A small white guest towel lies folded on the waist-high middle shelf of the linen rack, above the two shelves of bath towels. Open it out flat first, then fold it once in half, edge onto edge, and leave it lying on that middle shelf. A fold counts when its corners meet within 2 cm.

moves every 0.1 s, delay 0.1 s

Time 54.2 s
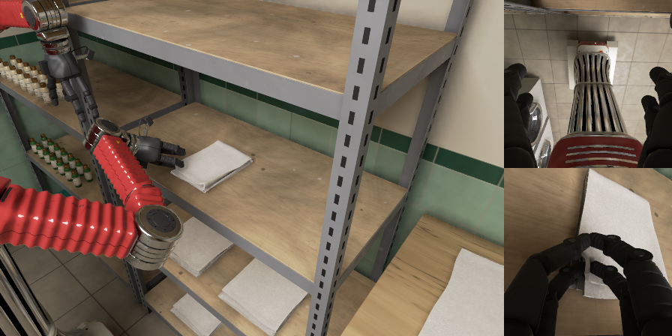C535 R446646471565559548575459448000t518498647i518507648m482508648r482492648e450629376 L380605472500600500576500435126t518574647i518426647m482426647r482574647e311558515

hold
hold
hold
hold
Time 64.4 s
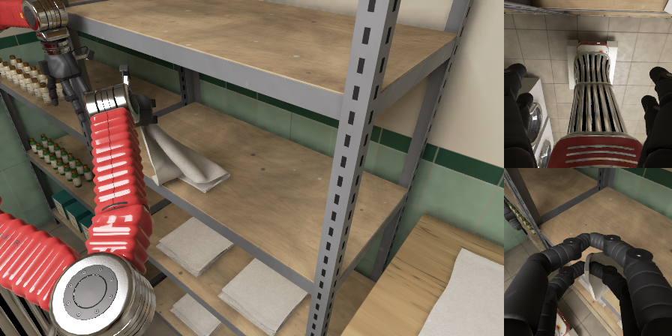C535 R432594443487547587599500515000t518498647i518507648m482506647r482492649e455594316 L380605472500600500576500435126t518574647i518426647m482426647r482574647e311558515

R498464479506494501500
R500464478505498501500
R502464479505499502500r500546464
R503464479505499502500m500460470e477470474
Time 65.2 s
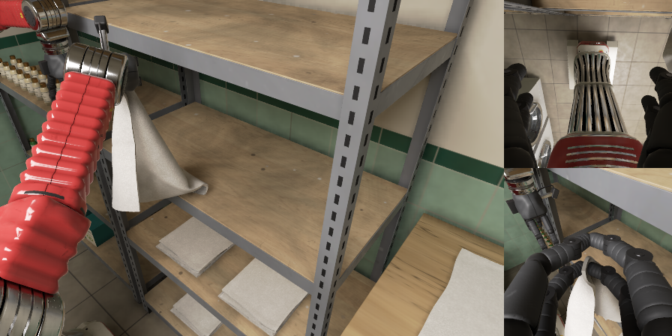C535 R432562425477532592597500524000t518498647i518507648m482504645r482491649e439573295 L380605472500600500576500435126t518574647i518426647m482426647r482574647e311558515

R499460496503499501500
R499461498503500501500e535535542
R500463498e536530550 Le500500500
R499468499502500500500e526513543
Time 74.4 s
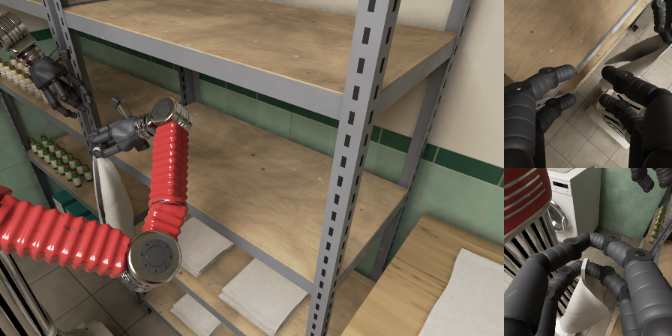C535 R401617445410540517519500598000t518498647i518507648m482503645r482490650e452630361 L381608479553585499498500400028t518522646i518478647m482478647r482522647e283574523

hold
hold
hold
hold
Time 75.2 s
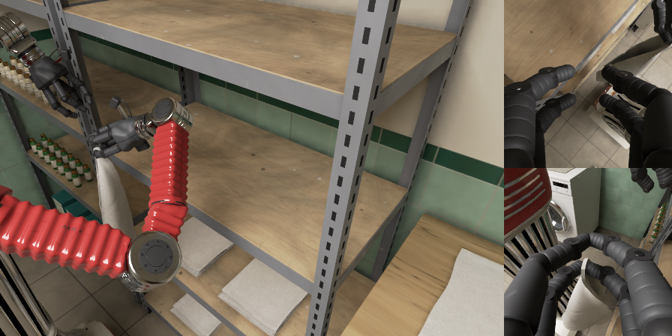C535 R401617445410540517519500598000t518498647i518507648m482503645r482490650e452630361 L381608478553585499498500400028t518522646i518478647m482478647r482522647e283574523

hold
hold
hold
hold
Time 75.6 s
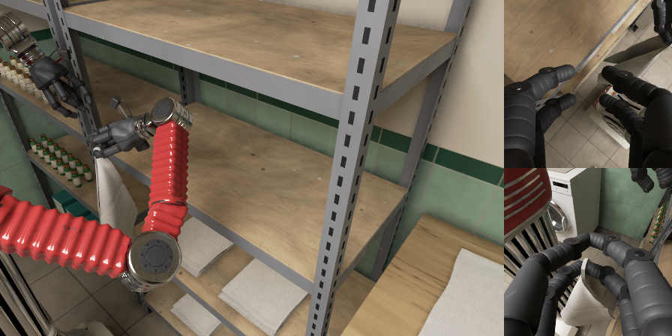C535 R401617445410540517519500598000t518498647i518507648m482503645r482490650e452630361 L381608478553585499498500400028t518522646i518478647m482478647r482522647e283574523

hold
hold
hold
hold
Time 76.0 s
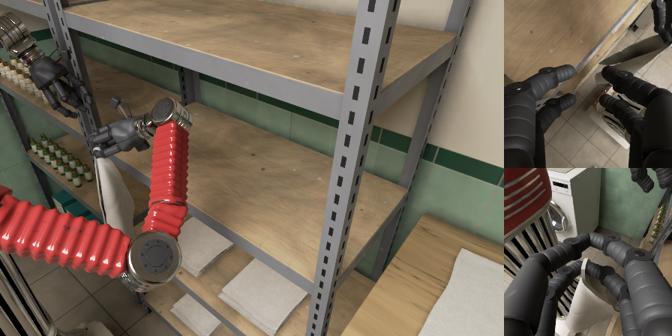C535 R401617445410540517519500598000t518498647i518507648m482503645r482490650e452630361 L381608478553585499498500400028t518522646i518478647m482478647r482522647e283574523

hold
hold
hold
hold
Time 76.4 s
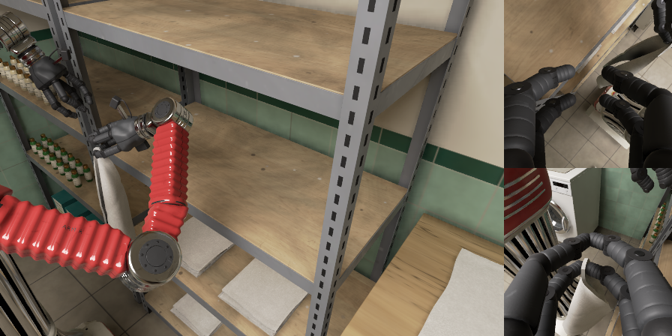C535 R401617445410540517519500598000t518498647i518507648m482503645r482490650e452630361 L381608478553585499498500400028t518522646i518478647m482478647r482522647e283574523

hold
hold
hold
hold
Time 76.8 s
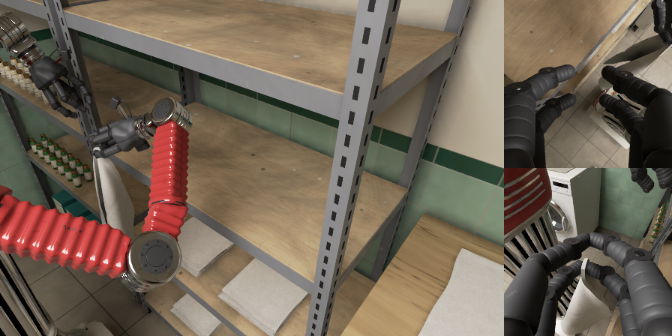C535 R401617445410540517519500598000t518498647i518507648m482503645r482490650e452630361 L381608478553585499498500400028t518522646i518478647m482478647r482522647e283574523

hold
hold
hold
hold
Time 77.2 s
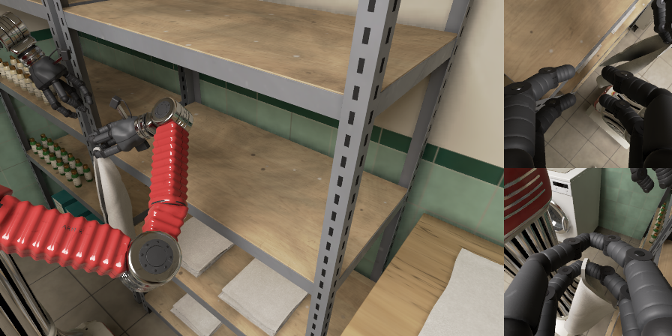C535 R401617445410540517519500598000t518498647i518507648m482503645r482490650e452630361 L381608478553585499498500400028t518522646i518478647m482478647r482522647e283574523

hold
hold
hold
hold
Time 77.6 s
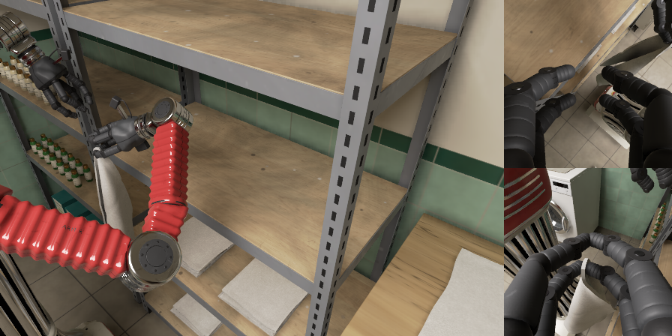C535 R401617445410540517519500598000t518498647i518507648m482503645r482490650e452630361 L381608478553585499498500400028t518522646i518478647m482478647r482522647e283574523

hold
hold
hold
hold
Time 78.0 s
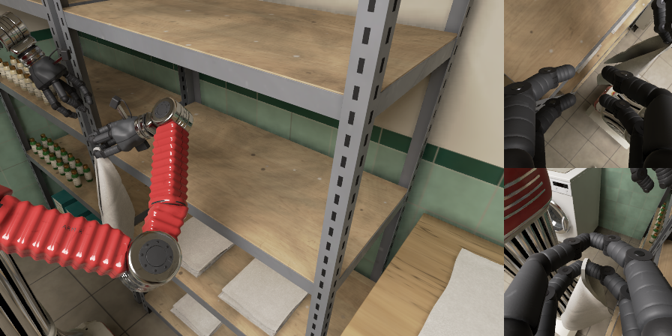C535 R401617445410540517519500598000t518498647i518507648m482503645r482490650e452630361 L381608478553585499498500400028t518522646i518478647m482478647r482522647e283574523

hold
hold
hold
hold
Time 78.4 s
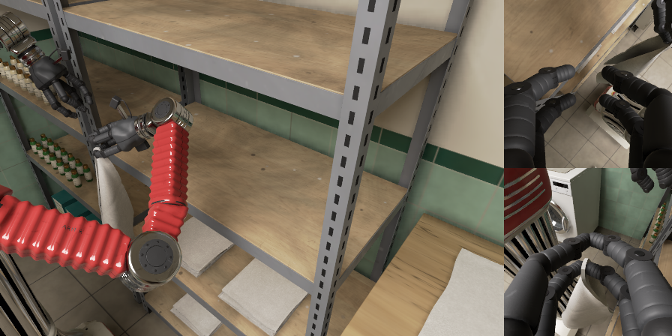C535 R401617445410540517519500598000t518498647i518507648m482503645r482490650e452630361 L381608478553585499498500400028t518522646i518478647m482478647r482522647e283574523

hold
hold
hold
hold
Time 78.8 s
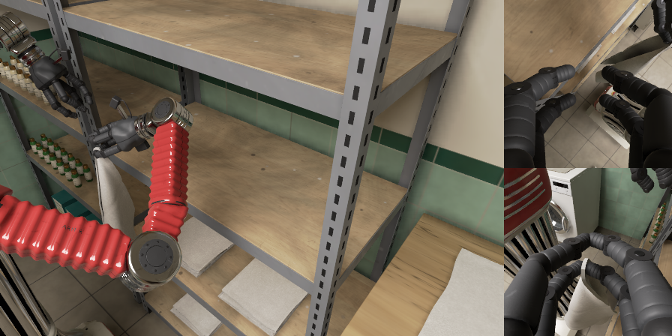C535 R401617445410540517519500598000t518498647i518507648m482503645r482490650e452630361 L381608478553585499498500400028t518522646i518478647m482478647r482522647e283574523

hold
hold
R500499501
R505501506500501499500
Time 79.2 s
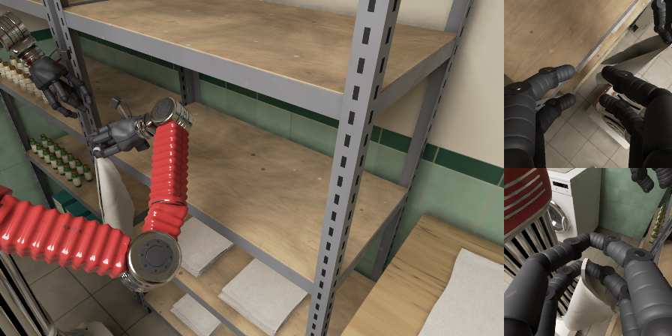C535 R401617445410540517519500598000t518498647i518507648m482503645r482490650e452630361 L381608478553585499498500400028t518522646i518478647m482478647r482522647e283574523

R510503512500502499500
R517506519500504499500
R522509525500506499500
R524511527500506499500
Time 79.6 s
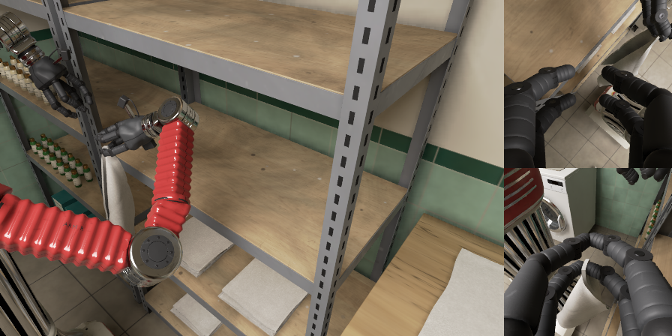C535 R406619451411541520522500597000t518498647i518507648m482503645r482490650e452629364 L381608478553585499498500400028t518522646i518478647m482478647r482522647e283574523

R524510528500506498500
R524510528500506498500
R525510527500507498500
R526508524499510499500
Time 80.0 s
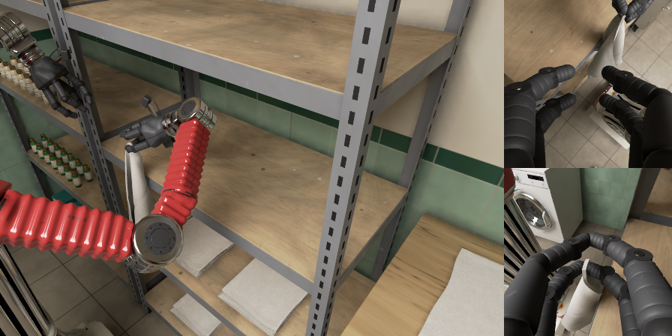C535 R417625463414543528531500595000t518498647i518507648m482503645r482490650e451628372 L381608479553585499498500400028t518522646i518478647m482478647r482522647e283574523

R529506522499512499500
R532505520500515498500
R533504519500517498500
R533503517500518499500m500461470
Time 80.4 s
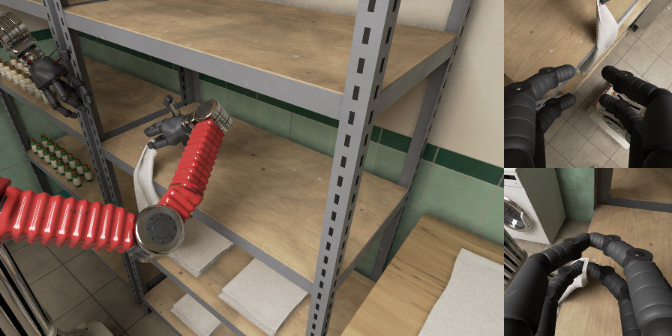C535 R430629474421545541546500589000t518498647i518507648m482503645r482490650e452627376 L381608479553585499498500400028t518522646i518478647m482478647r482522647e283574523

R533503517500518499500
R534504518499518498500e504495497
R533504518499518498500 Le500497499
R532503516500518499500
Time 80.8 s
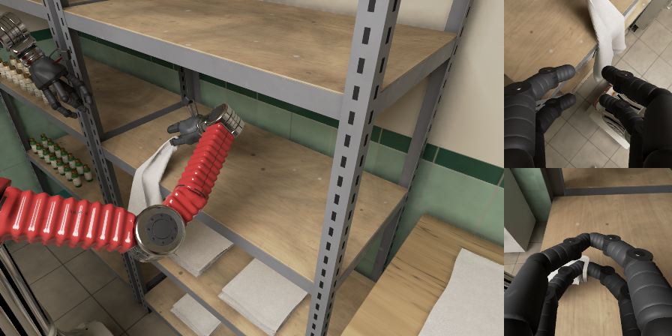C535 R446631483435546560568500573000t518498647i518507648m482503645r482490650e453625375 L381608478553585499498500400028t518522646i518478647m482478647r482522647e283574523

R532503513500518499500
R532503510500518499500
R532503507500518500500
R531503505500518500500
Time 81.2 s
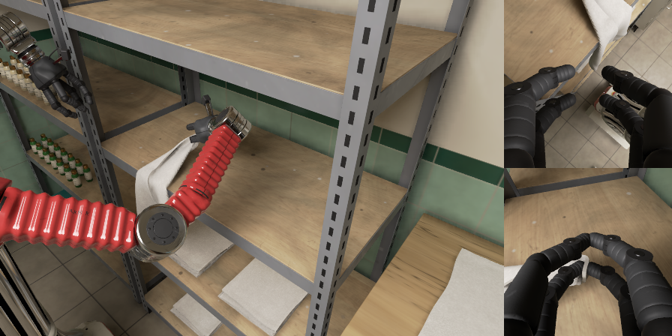C535 R461633490453547575585500553000t518498647i518507648m482503645r482490649e453625374 L381608478553585499498500400028t518522646i518478647m482478647r482522647e283573523

R531503505500518499500
R530503506500518499500
R531503506500518500500
R531502506500518500500
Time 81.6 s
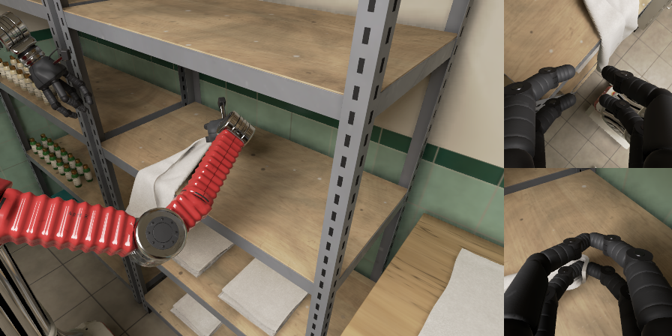C535 R475635493475547584596500529000t518498647i518507648m482503646r482490649e454625372 L381608478553585499498500400028t518522646i518478647m482478647r482522647e283573523

R531502505500518499500m500460469
R531502505501518499500
R531502505501518500500 L500499499
R533502502500518500500e501495503 L506500497500499499500
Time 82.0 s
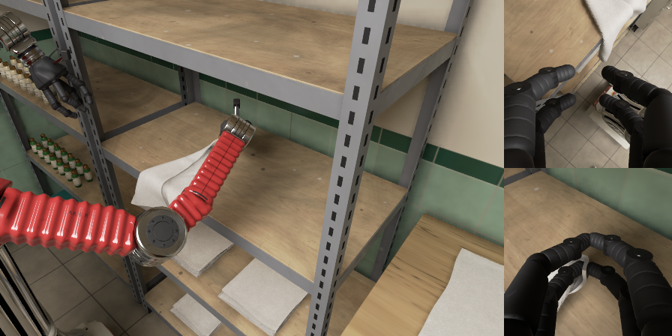C535 R490637495498547588600500502000t518498647i518507648m482503646r482490649e454625372 L381608478553585499498500400028t518522646i518478647m482478647r482522647e283573523

R534502498500518499500r500547463 L513502495501498498500
R536501495501518499500 L522505492501498496500
R536502494501518499500 L528507490500497495500
R537501494501518499500 L531507490500497495500
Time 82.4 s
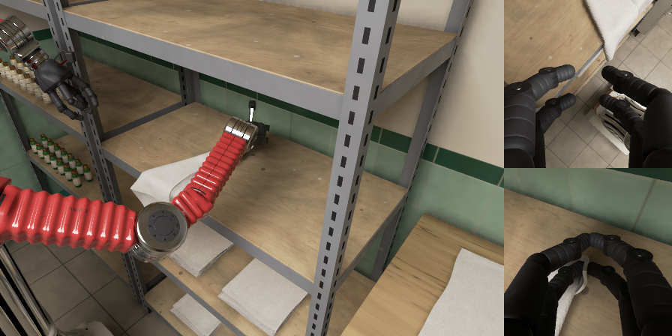C535 R506638495521547586597500476000t518498647i518507648m482504646r482490649e454623373 L387610477555583501501500400028t518522646i518478647m482478647r482522647e288574523

R536502494501518499500 L532507490501497495500
R536501493501518499500 L532507489501496495500
R536501492501518499500 L532507489501496495500
R534500487501517499500 L531507489501497495500
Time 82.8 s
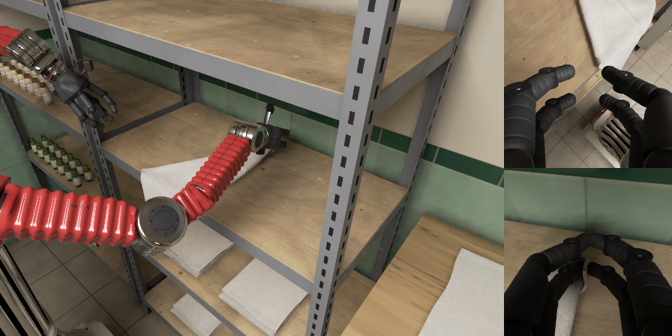C535 R523639493544545578587500451000t518498647i518507648m482504646r482491649e453623378 L402613473561579504506501400028t518522646i518478647m482478647r482522647e302577521

R530500482501515500500 L531507489500497495500e528504492
R529499475500514500500 L532507489500496495500e528505491
R527498472500513499500 L532506489501496495500
R527498470500512499500 L531508489501496495500
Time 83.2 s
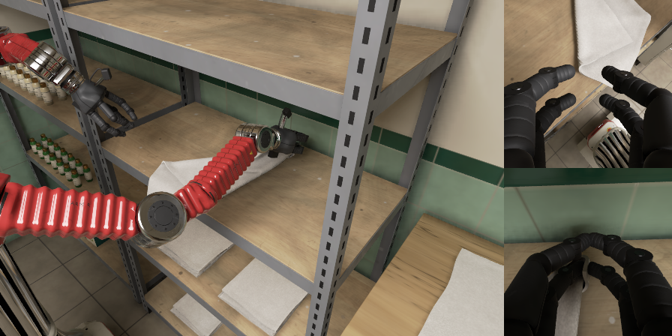C535 R537640485560544566574500433000t518498647i518507648m482504646r482491649e452622381 L416617468566575508511500401028t518522646i518478647m482478647r482522647e316579517

R526499471500512500500e504499494 L531508489501497495500
R526498471500512500500 L531507490501497494500
R525498472500511500500 L529507490500497495500
R521497477500509500500 L524505492500497496500
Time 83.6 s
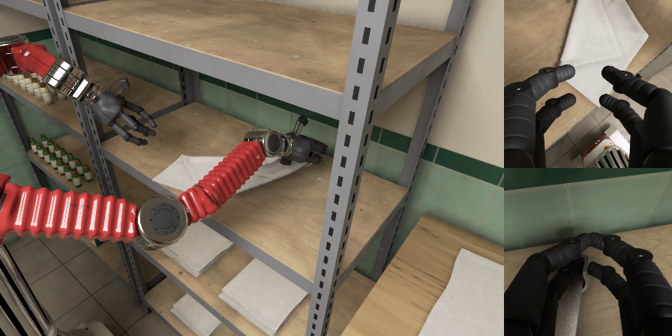C535 R549640472571544554561500420000t518498647i518507648m482504646r482491649e454622378 L430621464570570512516501401028t518522646i518478647m482478647r482522647e328583512

R514498483500507500500 L516502494501498497500
R506499491 L508501496
R501499497 L501499498500500499500
hold
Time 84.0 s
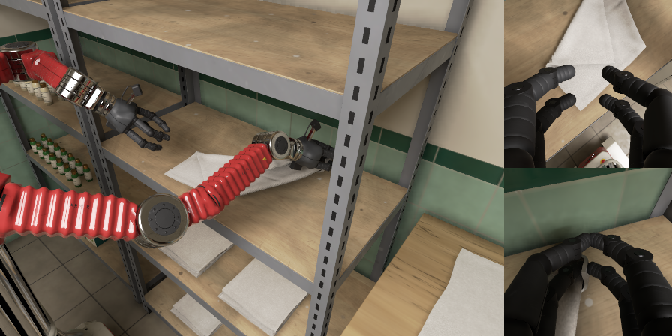C535 R556640464576544547552500415000t518498647i518507648m482504646r482491649e454621378 L439623462573567515519501402028t518522646i518478647m482478647r482522647e335586508

L499498500
hold
hold
hold
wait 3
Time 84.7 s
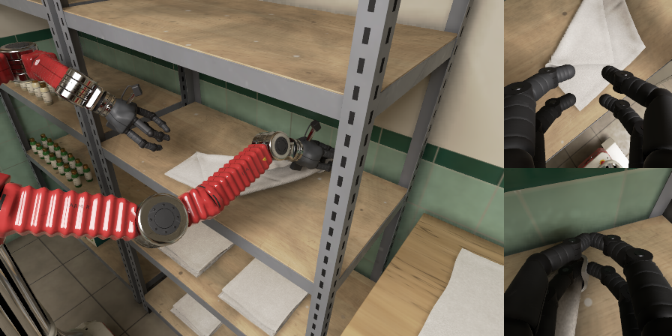C535 R557640464576544547552500415000t518498647i518507648m482504646r482491649e454621378 L439623462573567514519500402028t518522646i518478647m482478647r482522647e334586508

hold
hold
hold
hold
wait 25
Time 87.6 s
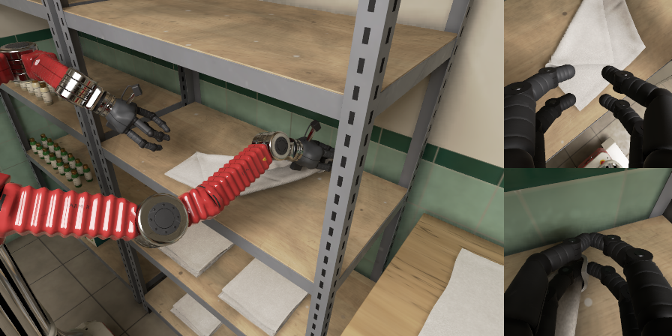C535 R557640464576544547552500415000t518498647i518507648m482504646r482491649e454621378 L439623462573567515519500402028t518522646i518478647m482478647r482522647e334586508

hold
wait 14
L506503497
L515508496500499500500
R500498499 L524514494
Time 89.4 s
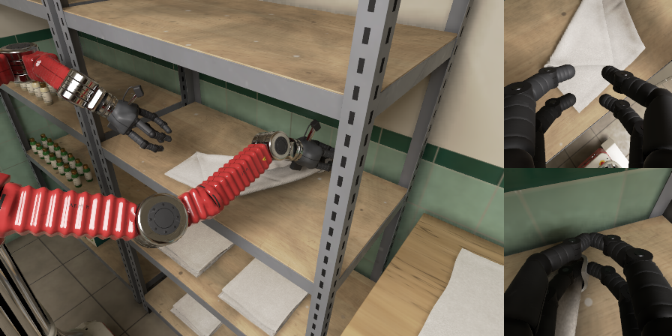C535 R556640464576544547552500415000t518498647i518507648m482504646r482491649e454621378 L441624461573567515519500402028t518522646i518478647m482478647r482522647e335586507

L530517493500499500500
L533520491500499500500
L532519491500499499500
L532519492500499499500
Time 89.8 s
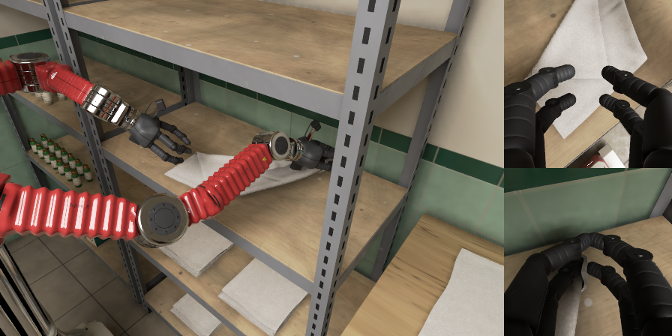C535 R557640464576544547552500415000t518498647i518507648m482504646r482491649e454621378 L454632458572567516521500402028t518522646i518478647m482478647r482522647e345591499

L531518493
L528515495500499500500
L523513497
L517509499
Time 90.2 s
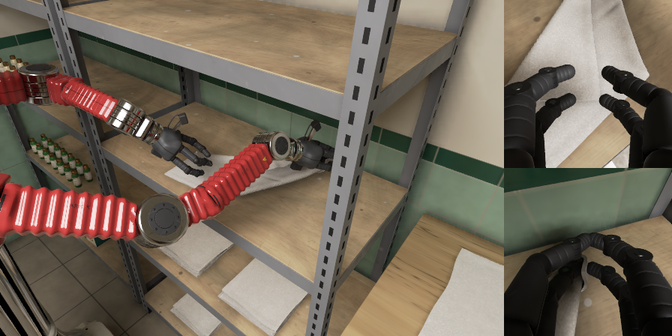C535 R557640464576544547552500415000t518498647i518507648m482504646r482491649e454620378 L467640456572567517523500403028t518522646i518478647m482478647r482522647e353596489

L511506500
hold
L500499499
hold
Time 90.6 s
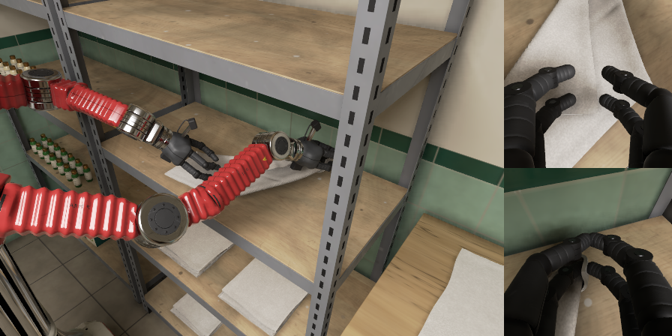C535 R557640464576544547552500415000t518498647i518507648m482504646r482491649e454620378 L471643456572567517523500403028t518522646i518478647m482478647r482522647e357597484

hold
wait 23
L500502499
L501506499
L502509499501500499500
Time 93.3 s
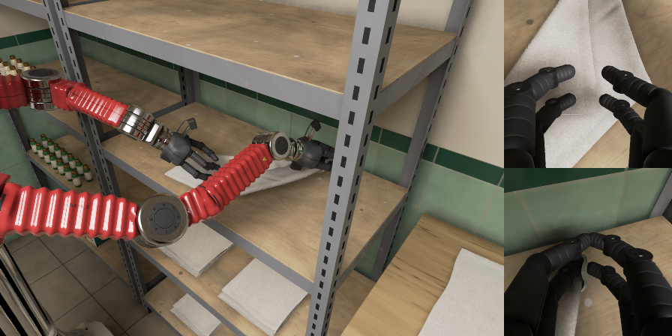C535 R557640464576544547552500415000t518498647i518507648m482504646r482491649e454620378 L472644456572567517523500403028t518522646i518478647m482478647r482522647e356598484

L501510499
L500508499
L499504499
hold
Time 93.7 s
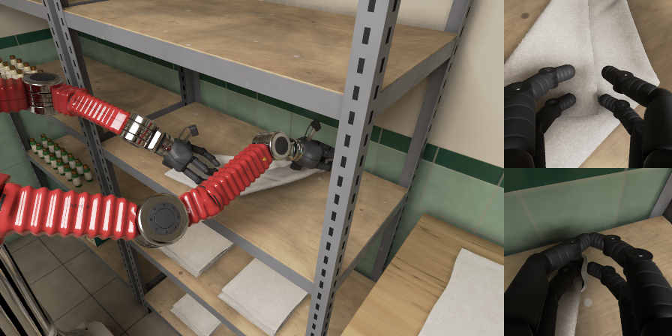C535 R557640464576544547552500415000t518498647i518507648m482504646r482491649e454621378 L472648456573566517523500403028t518522646i518478647m482478647r482522647e357600483

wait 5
L500499499
hold
hold
hold
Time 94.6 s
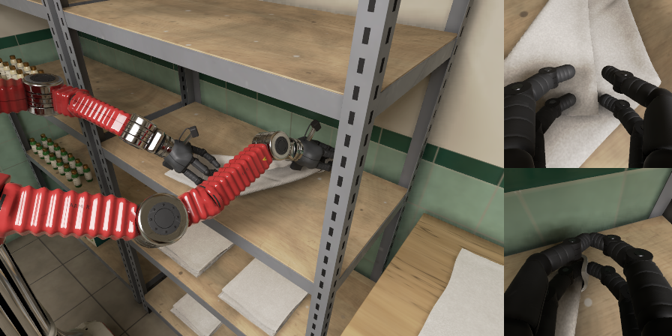C535 R557640464576544547552500415000t518498647i518507648m482504646r482491649e454620378 L472649456573566517523500403028t518522646i518478647m482478646r482522647e357601483

hold
Lm500499499
hold
hold
hold
hold
Lm500500501
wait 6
Lm500501500
hold
L499500499
L499501499499500500500
hold
L500501499
hold
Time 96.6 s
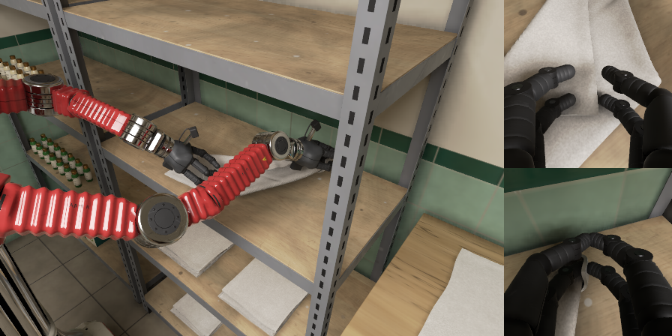C535 R557640464576544547552500415000t518498647i518507648m482504646r482491649e454620378 L472649456573567517523500403028t518522646i518478647m482478647r482522647e357601483

L499500499
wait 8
Lm500500501
hold
hold
hold
Lm500499500
hold
hold
hold
Lm500499500
hold
hold
hold
hold
hold
hold
L499501501500500501500i500501500m500500501r500499500
L499501502t500496500i500505500m500504500r500495500
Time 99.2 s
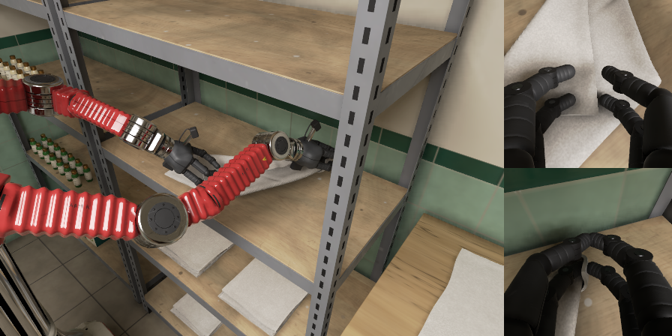C535 R557640464576544547552500415000t518498647i518507648m482504646r482491649e454620378 L472649456573567517522500403028t518522646i518478647m482478646r482522647e357601483

L498501503m500505500
L498501503t500496500i500505500m500505500r500494500
L499501503t500496500i500506500m500504500r500494500
L499500503t500496501i500505500m500504501r500494500
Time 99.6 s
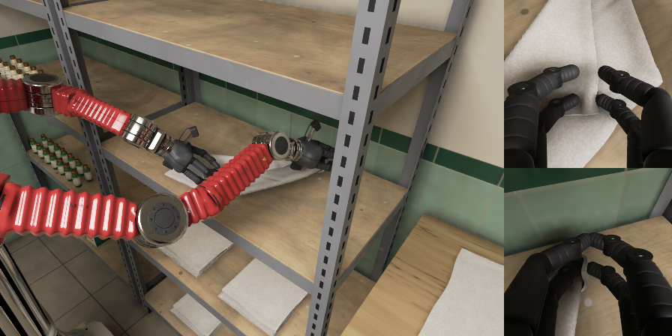C535 R557640464576544547552500415000t518498647i518507648m482504646r482491649e454620378 L472649457572567517522500403018t518517646i518483647m482483646r482517647e356601484

L498500503t500496501i500506500m500504501r500494500
L498501503t500495500i500506500m500504501r500494500
L499501502t500494500i500506500m500505500r500494500
L499501501t500494499i500506499m500505500r500493499
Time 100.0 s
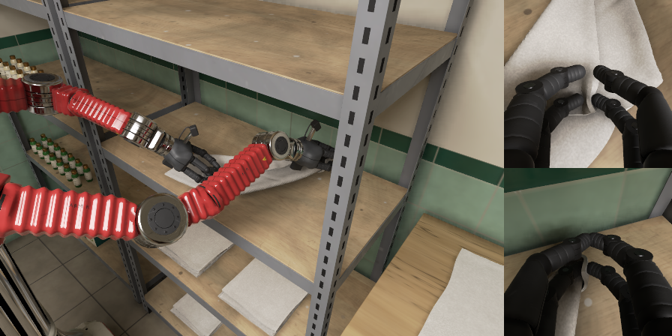C535 R557640464576544547552500415000t518498647i518507648m482504646r482491649e454620378 L472649458572567517522500403006t518512647i518490647m482488647r482511648e356601484

Lt500494500i500506500m500505500r500492499
Lt500494500i500505500m500506500r500492499
Li500506500m500501500r500494499
Lt500493499m500501499r500496498
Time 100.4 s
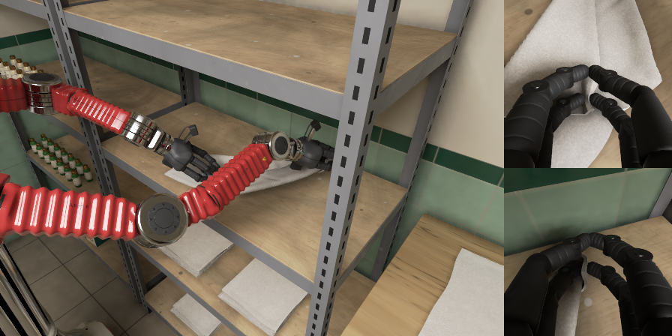C535 R556640464576544547552500415000t518498647i518507648m482504646r482491649e454620378 L471649458572567517522500403000t518506648i518494648m482489648r482509649e356601485

Lt500490495i500515493m500515494r500483492
Lt500479488i500530482m500530484r500469482
Lt500471480i500542468m500543472r500457469
Lt500469478i500544464m500545468r500454465
Lm500544468
Lm500544468
hold
R500495500e496502505 L500498500
R499487500e490502513 L500490500e500490498
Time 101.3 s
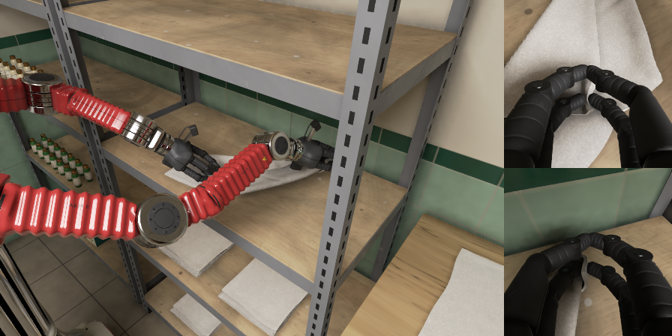C535 R556640464576544547552500415000t518498647i518507648m482504646r482491649e454620378 L472649458572567517522500403000t518503646i518494648m482491647r482507648e356601485

R499480500e485497518 L500481500e500482498
R499475499e485491520 L499475500e499479498
R498476499e485488520 L499475499e499480498
R499481500e486486519 L499480500e499482497
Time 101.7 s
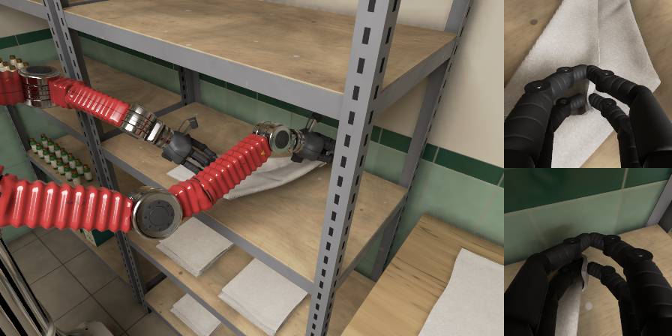C535 R557632464576544547552501415000t518498647i518507648m482504646r482491649e449619385 L472642459572567517522500403000t518503646i518494648m482491647r482507648e356594484

R500489500e487488518 L499488500e499487497
Re490496513
hold
hold
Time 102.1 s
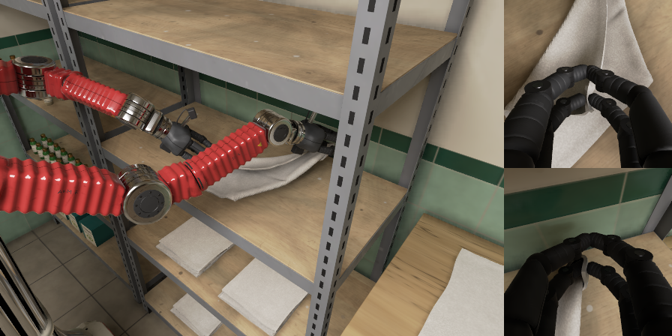C535 R557627464576544547552500415000t518498647i518507648m482504646r482491649e444614392 L472637459572567517523500403000t518503646i518494648m482491647r482507648e355588483

hold
hold
hold
hold
